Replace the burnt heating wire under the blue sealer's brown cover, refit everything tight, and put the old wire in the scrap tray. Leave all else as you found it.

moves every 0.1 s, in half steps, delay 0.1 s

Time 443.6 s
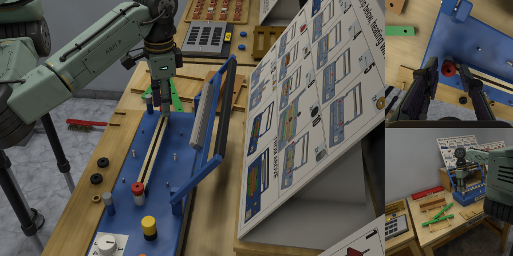C540 R477638434499600497524498403035e410606384

R502500500500500500500
hold
hold
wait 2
R500500500500500500464
hold
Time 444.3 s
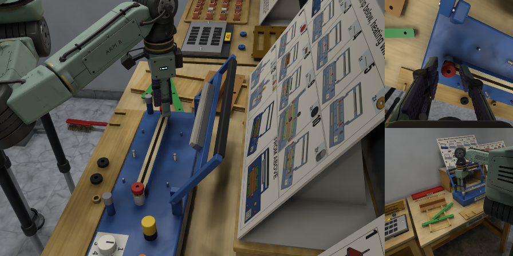C540 R478638434499600497523498403036e410606384

hold
hold
hold
hold
hold
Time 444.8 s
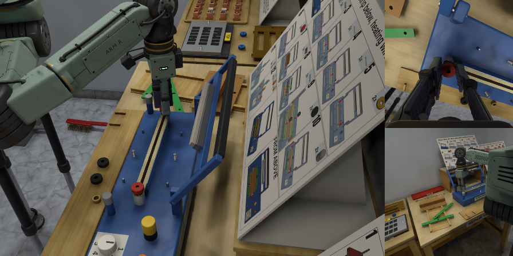C540 R478638434499600497523498403023e410606384

hold
hold
hold
hold
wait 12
R500500500502482500500
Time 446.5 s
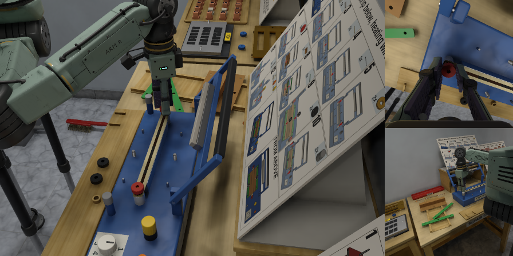C540 R478638434499600497523497403022e410606384

R500500500502450500500
R500500502500430502500
R500500502500424502500
R500500502502420502500
R498500500502420502500
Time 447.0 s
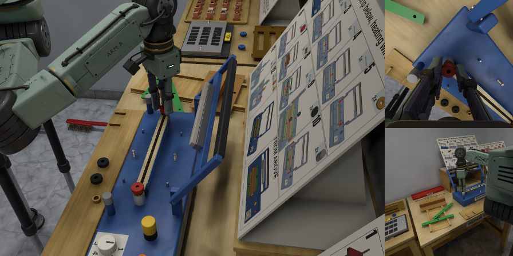C540 R478638434500600497564498423022e411610384

R498500500502422502500
R498500500500422502500
R500500500500422502500
R500500500500422502500
R500500500500422502500
